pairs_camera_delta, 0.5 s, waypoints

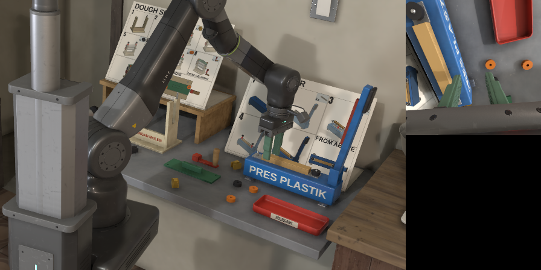R 199 52 1772, -10 91 41, -65 25 -72, 38. Base. Camera 866, 10 -91 -40

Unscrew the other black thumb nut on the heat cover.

position x=+136 y=+21 z=+2 rotation rx=-0.8 ry=+7.9 rz=+3.6 | base forward=+0 left=+0 turn_left=+0.0
